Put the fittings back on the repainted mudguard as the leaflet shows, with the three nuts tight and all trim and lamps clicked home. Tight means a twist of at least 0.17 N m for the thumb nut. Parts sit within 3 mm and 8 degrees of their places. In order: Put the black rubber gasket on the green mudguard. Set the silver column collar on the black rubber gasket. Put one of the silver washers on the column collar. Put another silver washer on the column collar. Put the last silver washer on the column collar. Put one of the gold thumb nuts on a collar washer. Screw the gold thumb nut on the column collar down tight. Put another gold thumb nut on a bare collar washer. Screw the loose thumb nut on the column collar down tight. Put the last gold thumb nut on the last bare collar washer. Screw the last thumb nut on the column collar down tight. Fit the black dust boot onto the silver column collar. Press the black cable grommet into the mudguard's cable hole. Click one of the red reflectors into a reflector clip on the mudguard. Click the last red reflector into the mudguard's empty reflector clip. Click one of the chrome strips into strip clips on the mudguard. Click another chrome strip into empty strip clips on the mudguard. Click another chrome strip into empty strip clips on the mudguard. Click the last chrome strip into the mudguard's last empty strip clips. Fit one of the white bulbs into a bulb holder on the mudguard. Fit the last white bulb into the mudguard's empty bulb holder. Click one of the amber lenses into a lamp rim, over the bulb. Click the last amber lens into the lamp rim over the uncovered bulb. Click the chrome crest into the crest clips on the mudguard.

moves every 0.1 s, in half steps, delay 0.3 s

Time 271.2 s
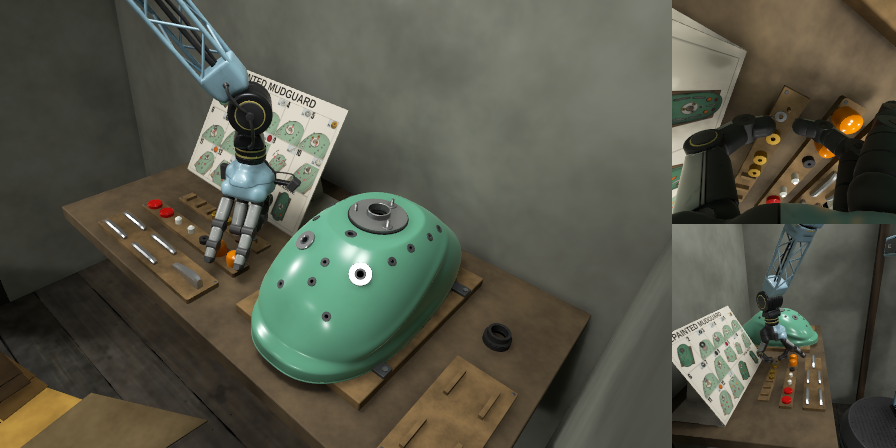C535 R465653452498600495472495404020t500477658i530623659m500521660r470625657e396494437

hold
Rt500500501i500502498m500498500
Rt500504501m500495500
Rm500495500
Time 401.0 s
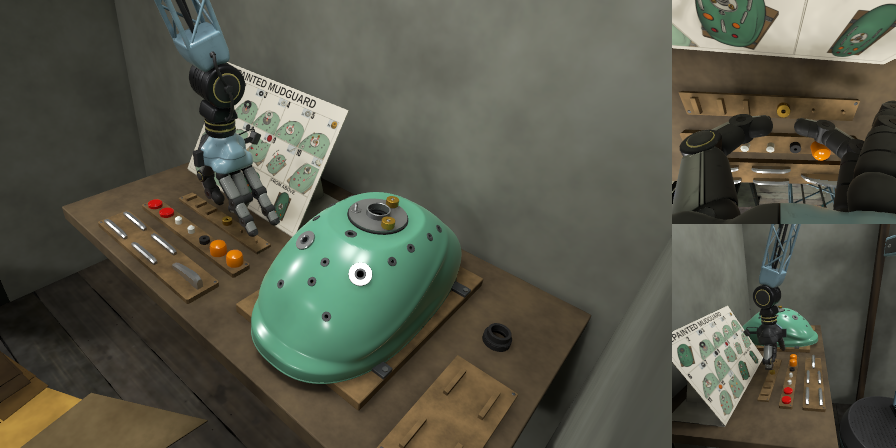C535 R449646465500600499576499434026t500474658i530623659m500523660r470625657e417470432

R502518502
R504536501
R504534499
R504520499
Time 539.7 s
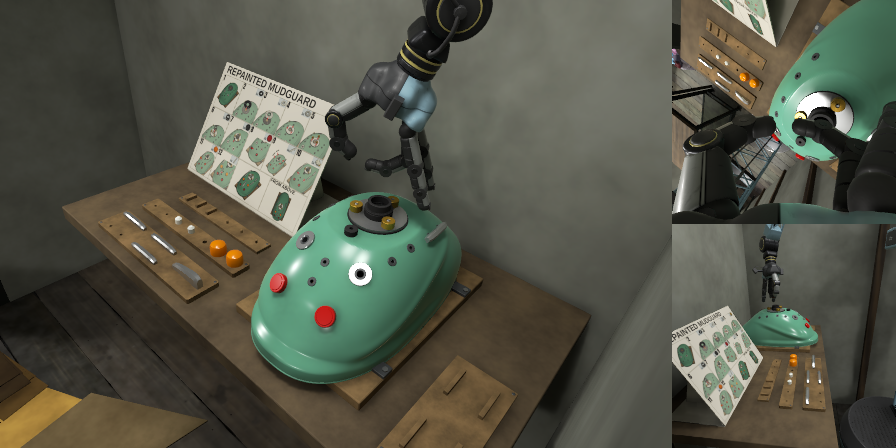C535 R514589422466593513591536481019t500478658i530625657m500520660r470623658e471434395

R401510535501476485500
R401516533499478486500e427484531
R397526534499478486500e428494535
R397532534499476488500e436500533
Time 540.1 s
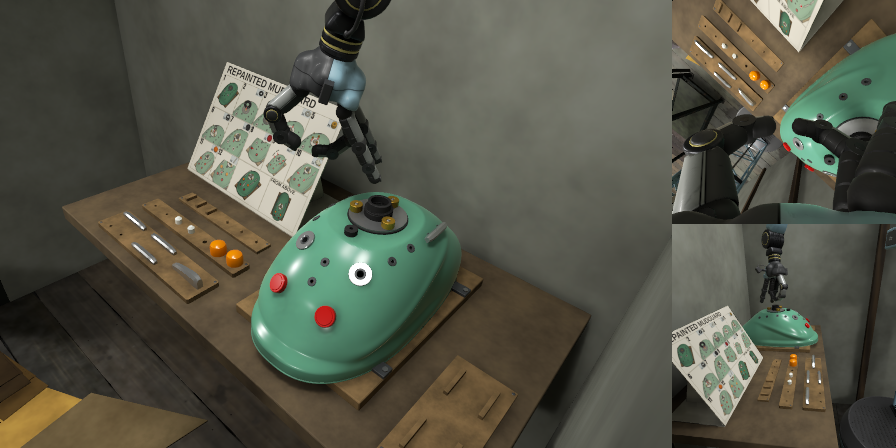C535 R491590430476597509597524499019t500478658i530625657m500520660r470623658e455424400

R400534529499476488500e440506532
R402538529500476490500e442514534
R403544532500476490500e443522538
R405548532500476490500e441528540
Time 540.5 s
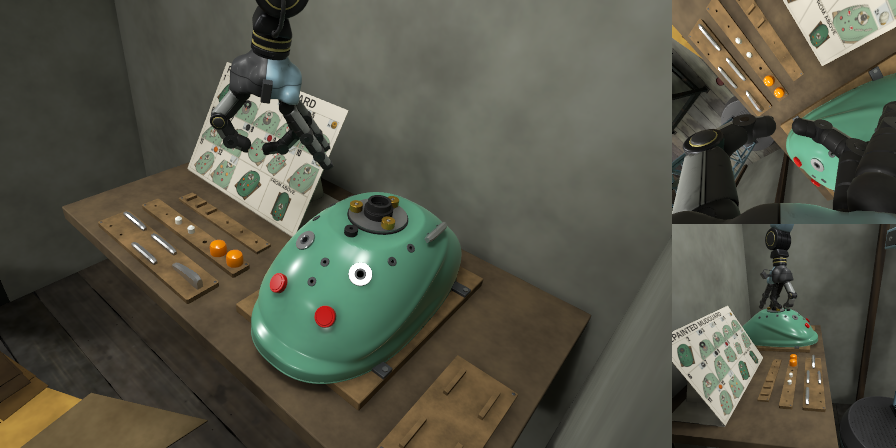C535 R469596437485599505598514516019t500478658i530625657m500520660r470623658e440422407

R405548532500476492500e435532539
R407548533500476492500e433538540
R411552533499478494500
R413556532499478494500
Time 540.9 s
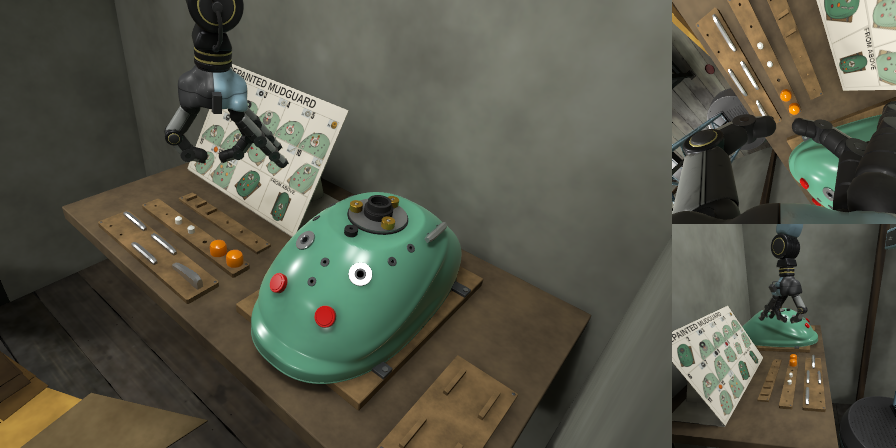C535 R448606444492600503594507534019t500478658i530625657m500520660r470623658e427426415

R417560531501476494500
R416560529501476496500
R420562528501476496500
R422566526499476496500
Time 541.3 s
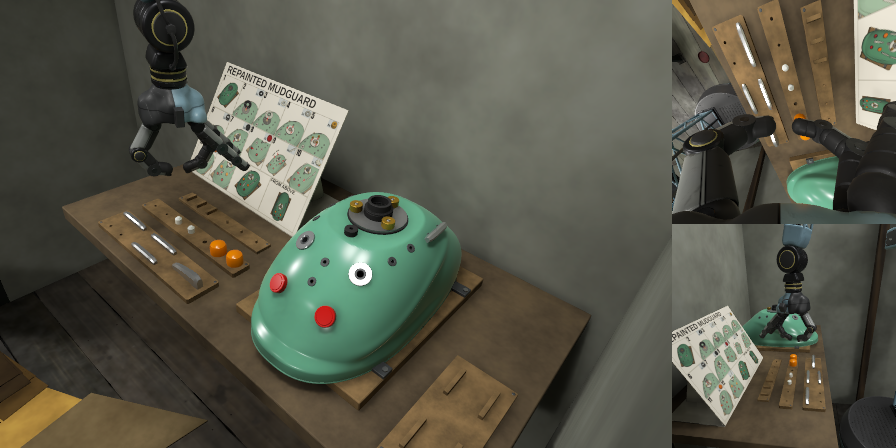C535 R429618451497600501586503550019t500478658i530625657m500520660r470623658e412436424

R422568526500476498500
R428566525502478498500
R439562520502482500500
R458552512502486500500
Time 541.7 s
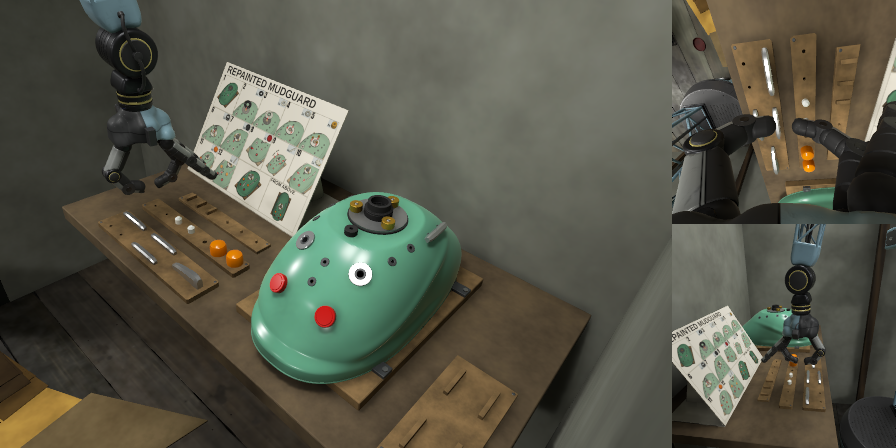C535 R411632457499600499576501565019t500478658i530625657m500520660r470623658e397449431

R481540504502490500500
R494524501
hold
hold
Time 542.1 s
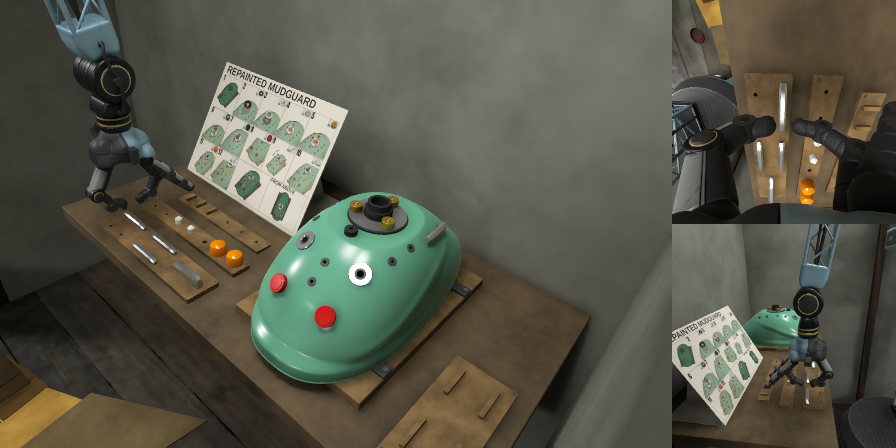C535 R399645460500600500566500575019t500478658i530625657m500520660r470623658e386463434

hold
hold
hold
hold
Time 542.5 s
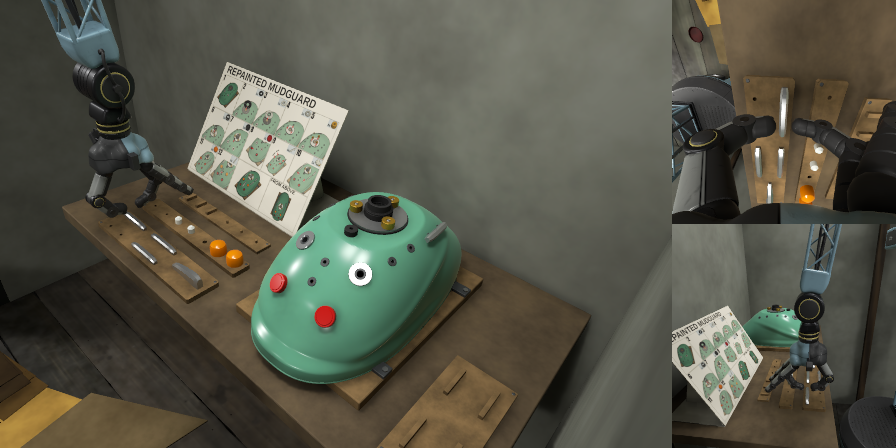C535 R399647461500600500566500575019t500478658i530625657m500520660r470623658e386465435

hold
R505518495
R506536492
R505534495
R500520500
hold
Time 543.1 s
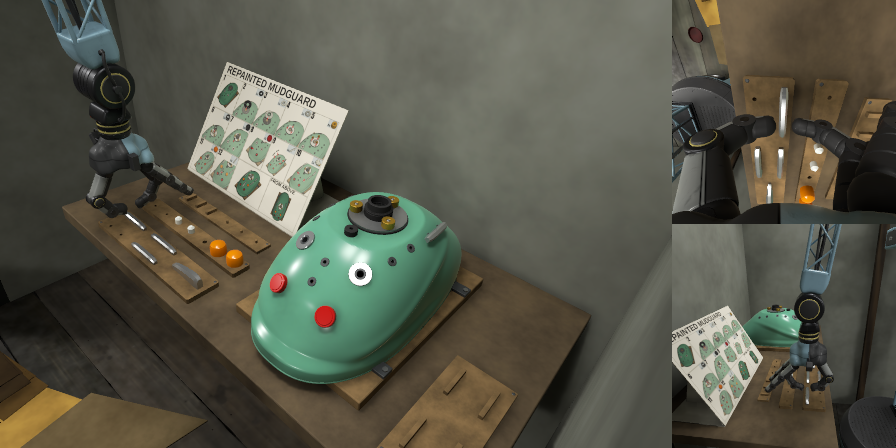C535 R399648460500600500566500575019t500478658i530625657m500520660r470623658e387466435

R500502498
Rt500502500m500498500
Rt500505500m500495500
Rt500505500
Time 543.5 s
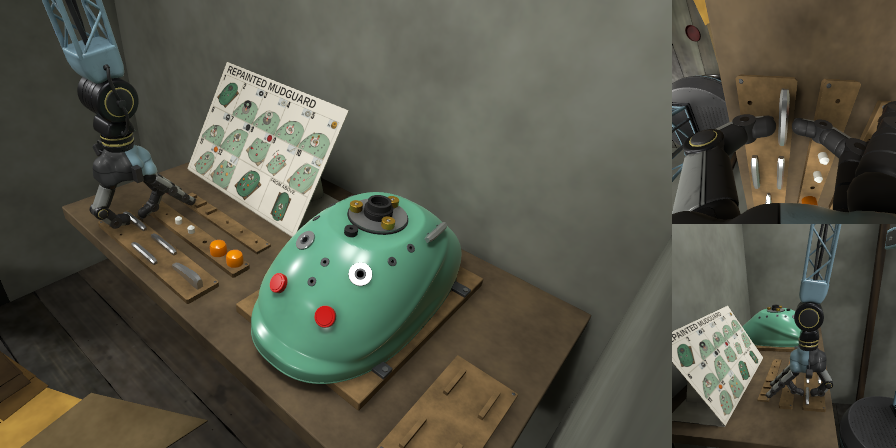C535 R400653460500600500566500575019t500478658i530625657m500520660r470623658e389471436

Rt500504500m500495500
Rt500504500m500495500
Rm500495500
Rt500504500m500495500
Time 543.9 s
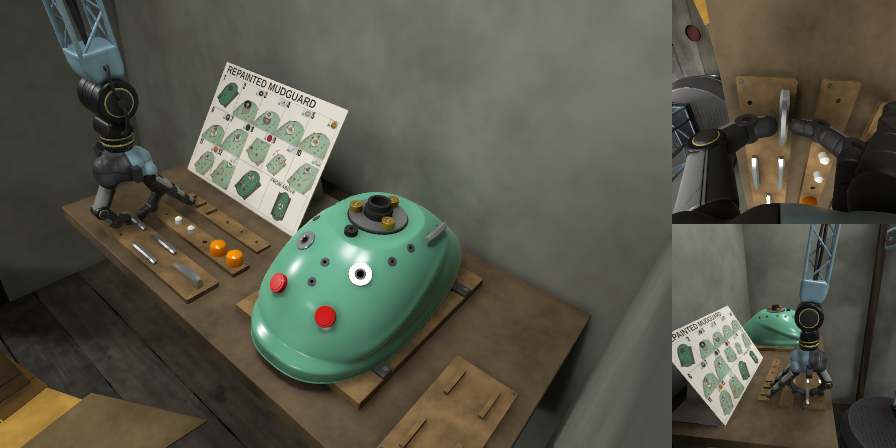C535 R400653460500600500566500575012t500481658i530625657m500517660r470623658e389471436

Rt500501500m500499500
Rt500501499i500499501m500497498r500501499
Rt500502498i500496504m500495497r500498502
R500500500i500494505m500495497r500495504
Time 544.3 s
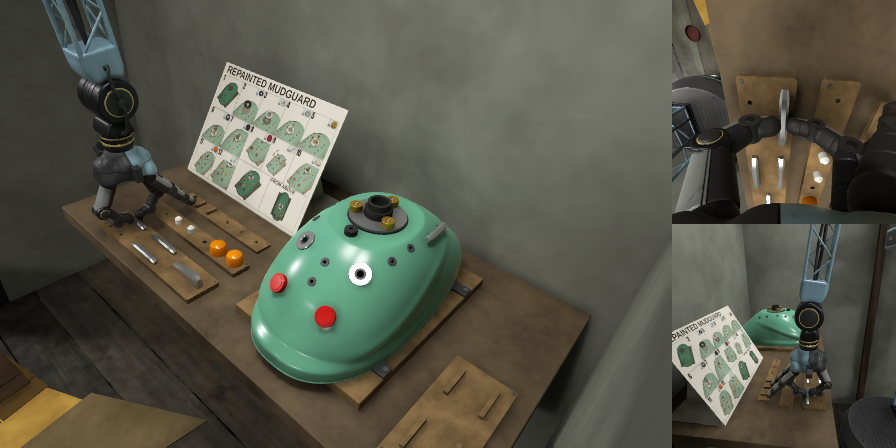C535 R400653460500600500566500575005t500484659i530625657m500512661r470623658e389471436

R502494500t500503498i500493506m500494497r500495504
R502488500t500504498i500495504r500495504
R502482500i500496503m500493497r500497503
R502476500t500505497i500496503m500492496r500497502
R509466496500504500500i500497502r500497502
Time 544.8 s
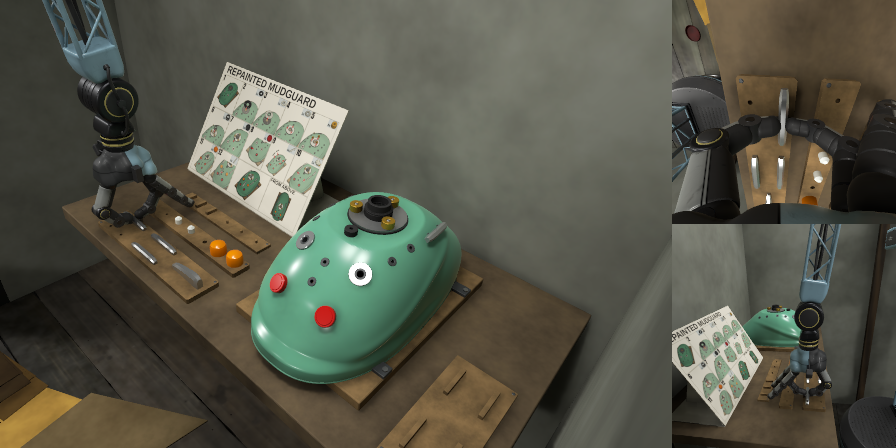C535 R400653460500600500566500575005t500484658i530617664m500512660r470617664e389471436

R520458489500510500500i500498502r500495503
R534446480500516500500i500498501r500493504
R547436471500522502500
R558430464500524502500i500498501r500493504
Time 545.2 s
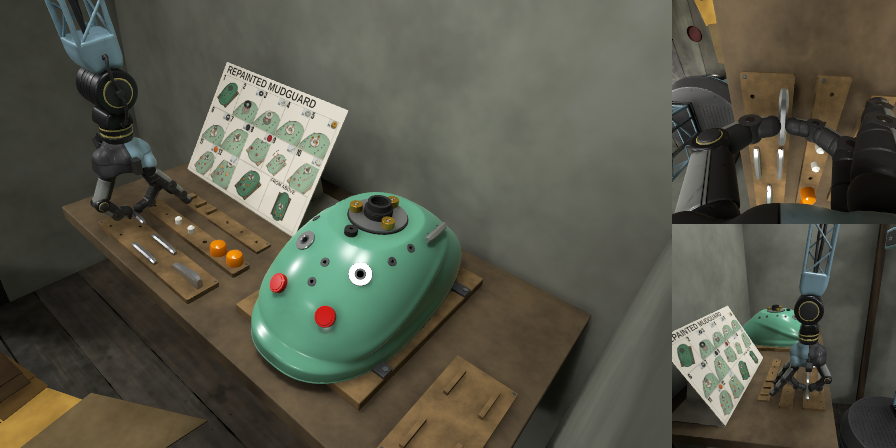C535 R401647459500600500567500575004t500484658i530610669m500512660r470612667e390466435

R567428460500526502500i500495503r500493504
R567432460500526502500
R569436462501526504500
R571438461501526504500i500497501r500497501
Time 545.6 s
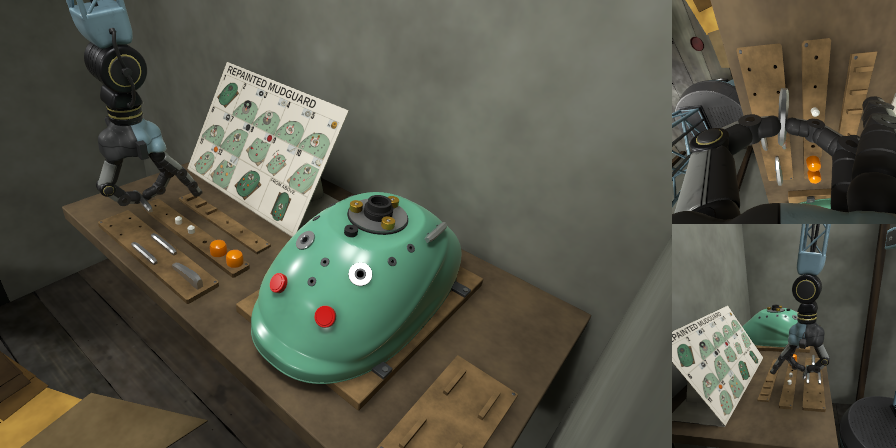C535 R411634454500600501577499564004t500484658i530608670m500512660r470605672e400452431

R573438461503528503500
R575442458503528505500i500497501r500498501
R579444457504526507500i500495502r500497501
R580448457504526507500e584450438
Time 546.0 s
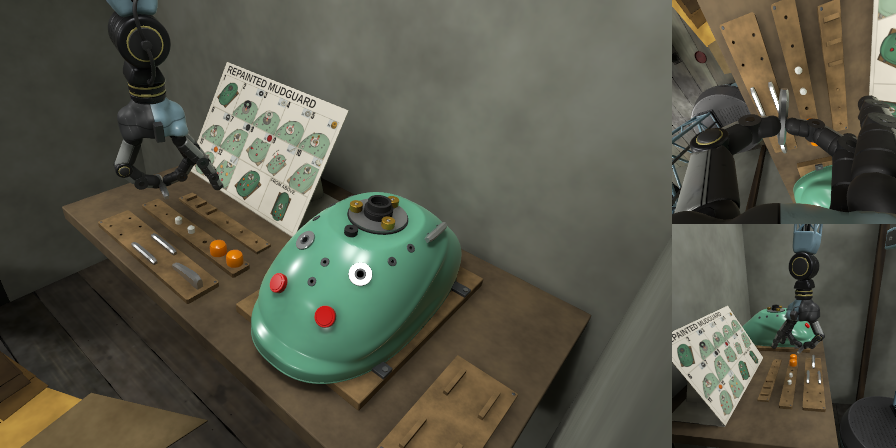C535 R426620445498600503588500547004t500484658i530603673m500512660r470599675e418437423

R582450455504526507500i500495502e579454433
R582452455504526507500e582458428
R588454453506526509500e577462425
R589460451506526509500e575468423
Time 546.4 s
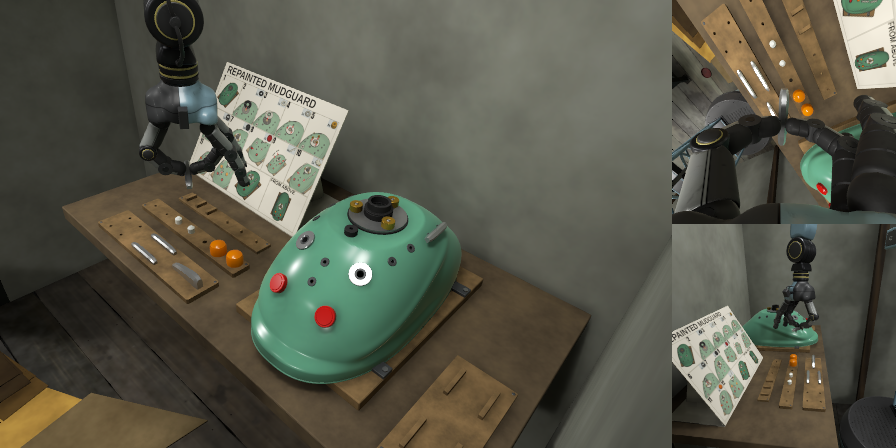C535 R443607436495600507596503528004t500484658i530598675m500512660r470595676e438424410

R585464452507526511500e572474422
R587470451507526511500e567482425
R591476450505526513500e562488429
R593480448505526513500e559496433
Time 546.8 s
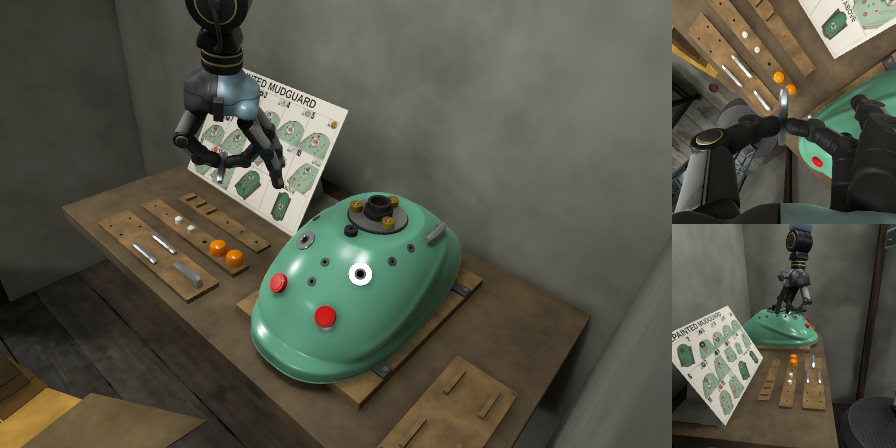C535 R461597426491599513599508508004t500484658i530595676m500512660r470594676e456416394

R593484448507526513500e555500436
R591490449507526515500e556508440
R591496449508524517500e555516446
R590502447508524517500e556524450
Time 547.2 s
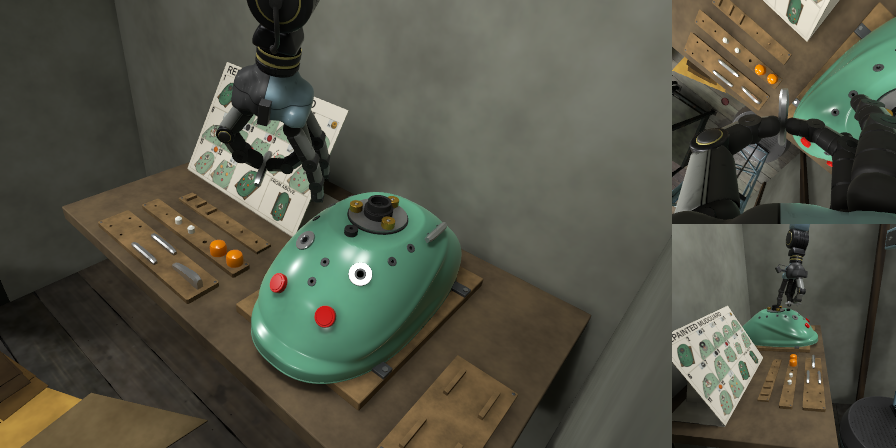C535 R481591415486597519598517489004t500484658i530595676m500512660r470594676e469413378

R592506446508526517500e557532452
R593512450508526519500
R592518452508524519500
R590524453508524519500
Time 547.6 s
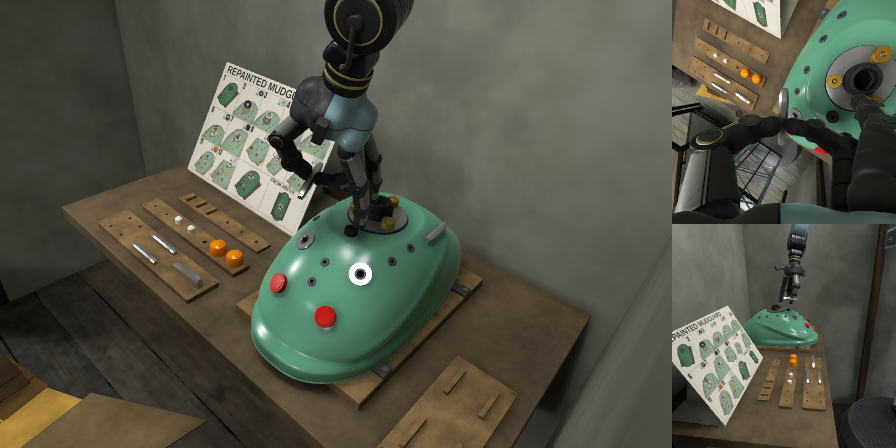C535 R501590404479594528591529472004t500484658i530595676m500512660r470595676e481416366

R590528453509524521500
R584534456509522521500
R577538462508520519500
R557538473506516517500
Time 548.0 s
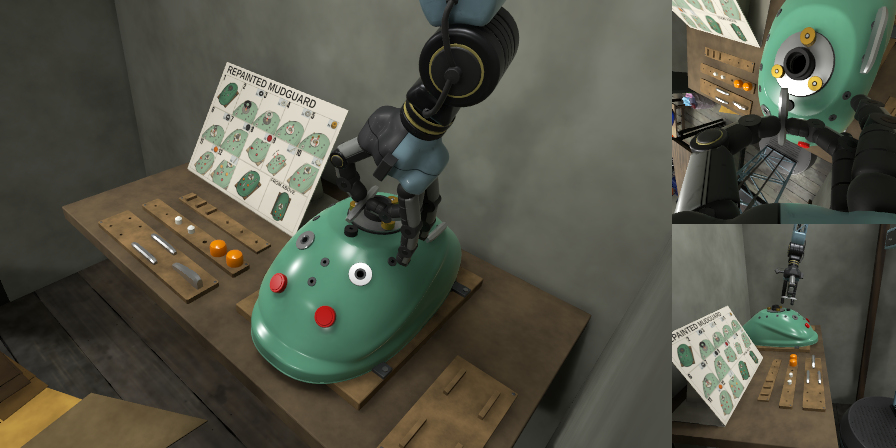C535 R521593394472588538579543457004t500484658i530595676m500512660r470595676e494427357

R538534485505512513500
R515530501504508507500
R500524510503506503500
R496514509
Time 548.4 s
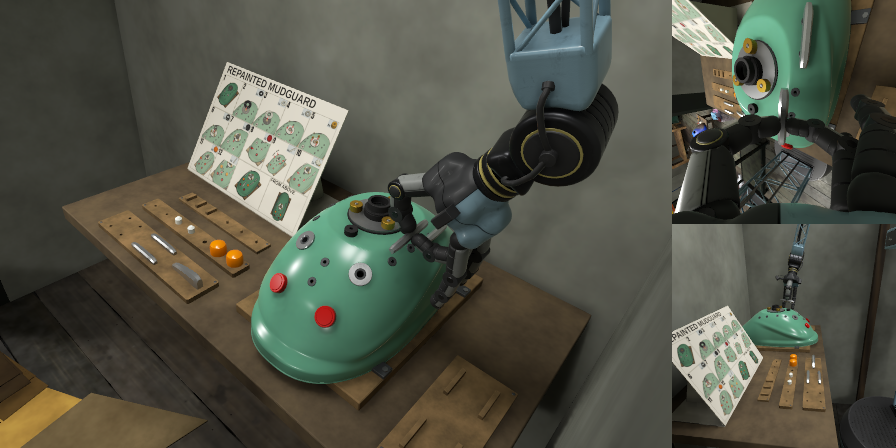C535 R537601386465581547565557450004t500484658i530595676m500512660r470595676e506443349

hold
hold
hold
hold
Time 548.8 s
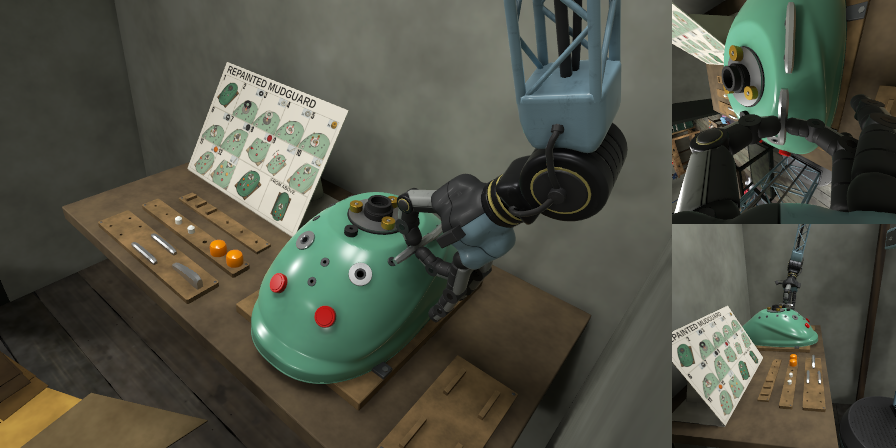C535 R539606387463579550560561448004t500484658i530595676m500512660r470595676e509450347

hold
R498500500
hold
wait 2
R493510506
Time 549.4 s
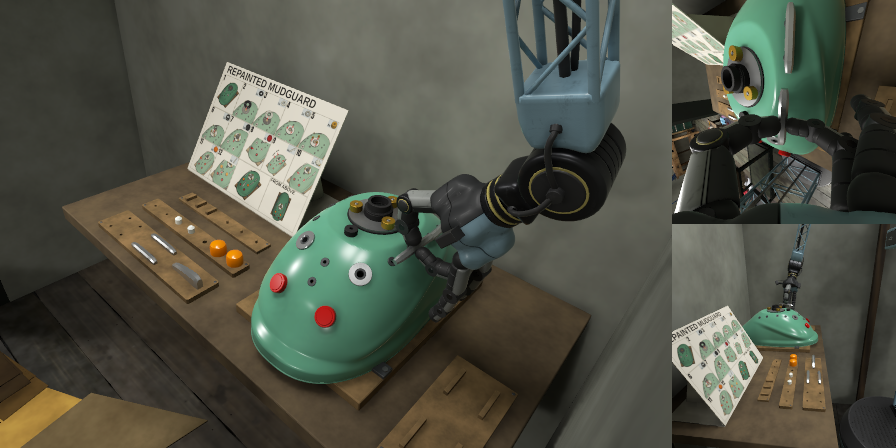C535 R539606387464579550560561448004t500484658i530595676m500512660r470595676e509450347

R486520511
R488520511
R494512508
R497506505
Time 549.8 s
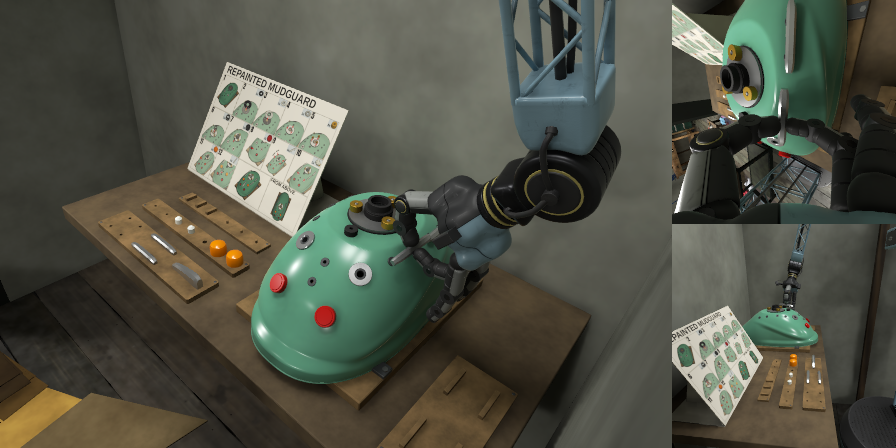C535 R537608388464579550560561448004t500484658i530595676m500512660r470595676e509450347

R499502504
R500504502
R500502498e499504506
R498502498
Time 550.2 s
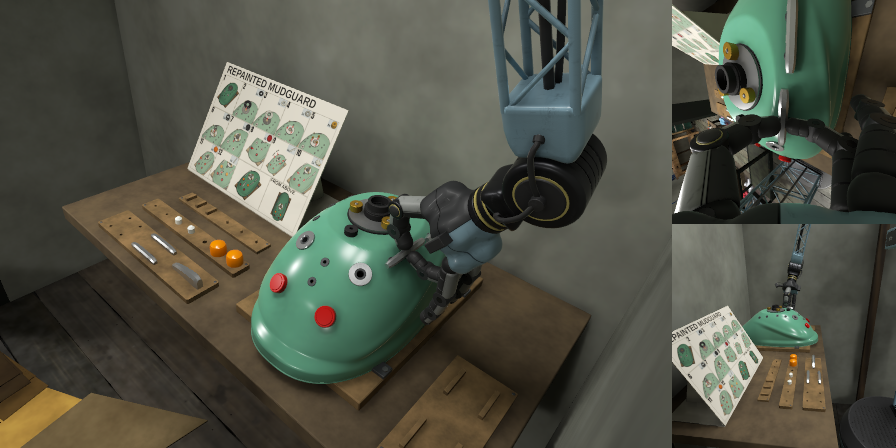C535 R536610389464579550560561448005t500484658i530595676m500512660r470595676e510452348

R496500499
R496498501
R498498502
R499502504
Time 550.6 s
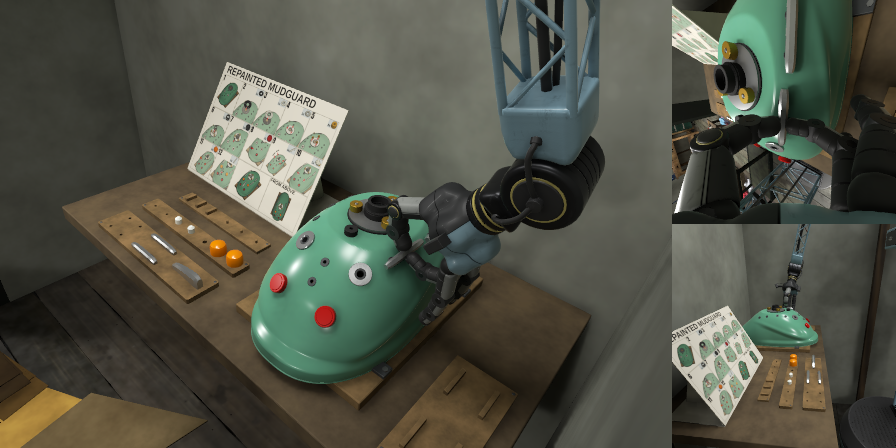C535 R536611389464579550560561448005t500484658i530595676m500512660r470595676e510453349

R497506505
R497508503
R497506503
R497506503
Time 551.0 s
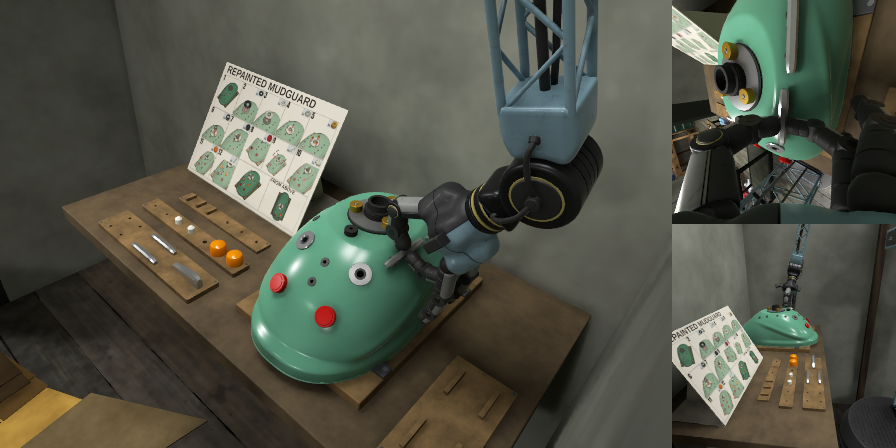C535 R536611389464579550560561448005t500484658i530595676m500512660r470595676e509453349

R497506503
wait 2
R498502500m500494498
R502498498t500504498m500495498
R503492495i500501500r500502499
R505488493i500504498m500496498r500504498
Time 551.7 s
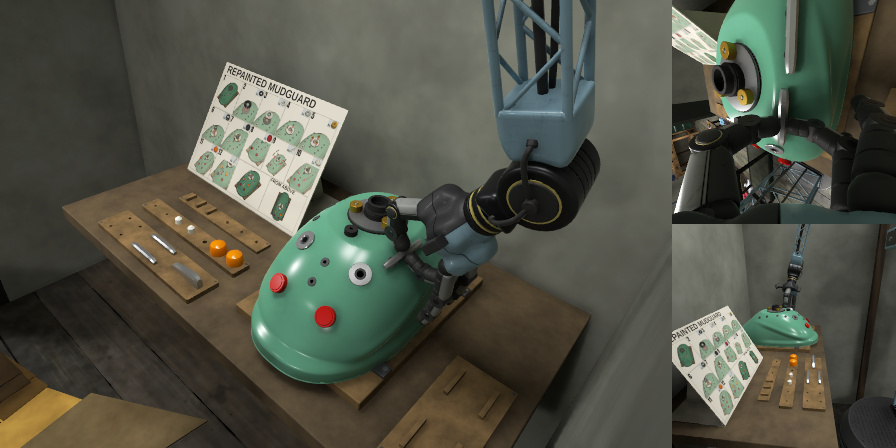C535 R536612389464579550560561448005t500484658i530595676m500512660r470595676e510453349

R506484490t500503498i500506497r500507497
R506486490t500502499i500507497r500507496
Rt500501500i500507497r500507496
R500498500t500500501i500524483m500500501r500524483
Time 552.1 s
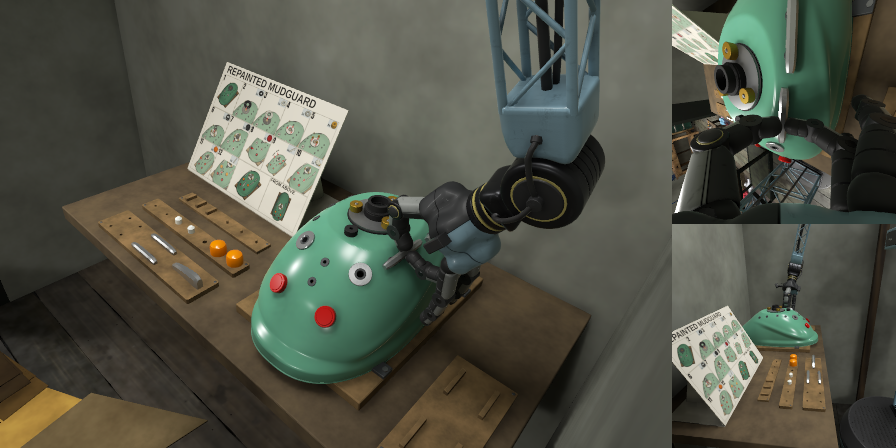C535 R536610389464579550560561448000t500486657i530597675m500509659r470597675e509452349

Rt500503501m500498501
Rt500504501i500517487m500498501
R500498498t500498501m500504501r500506496
R498488498496502501500t500494500m500508500r500502499
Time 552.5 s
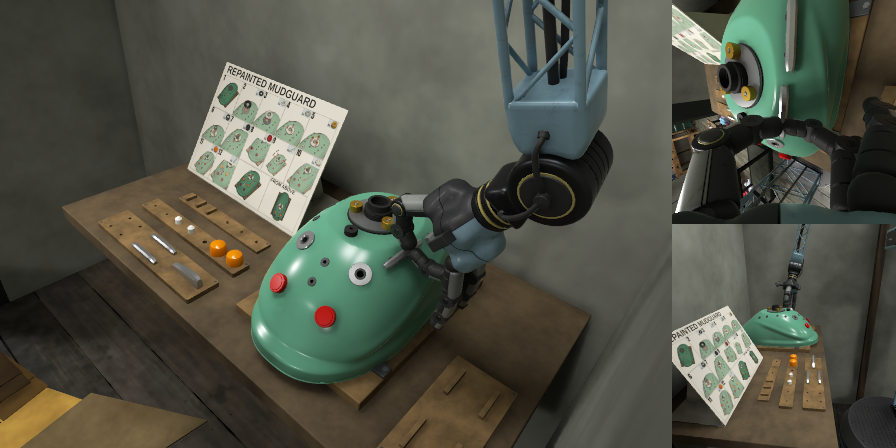C535 R537609388464579550560561448000t500487657i530613666m500509659r470613665e509451348

R491474498492506502500t500490501m500511500
R469468509488510503500t500492500m500509500
R447468520482514504500
R427470531479518505500
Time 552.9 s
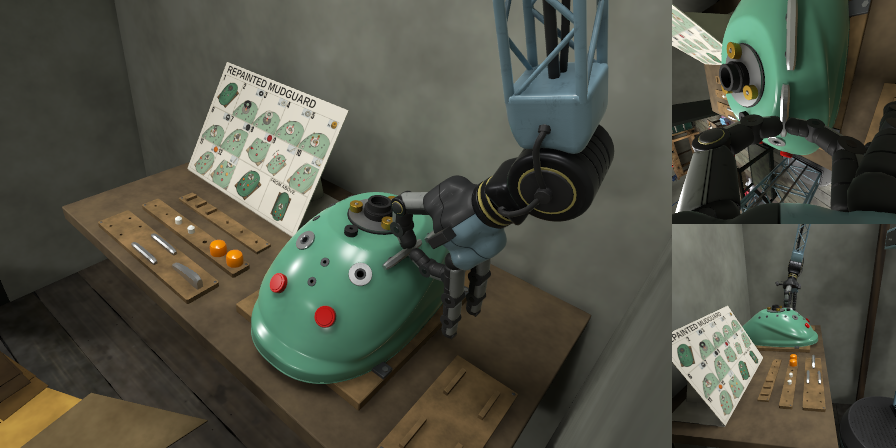C535 R536607387464579549559560446005t500485658i530625657m500513660r470625657e509450349

R414472536477522505500
R407478542475524506500t500499500
R406484548475524506500e430452580
R404490548477524505500e429462578
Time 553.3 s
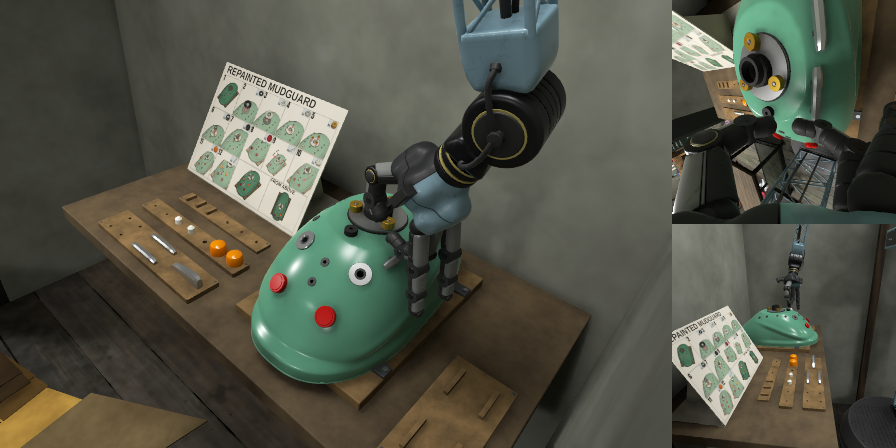C535 R524600392467585542550553432018t500479658i530625657m500520661r470625657e501438356

R402496547479526505500
R403500543479526505500
R405506544478526503500
R406514546480526502500
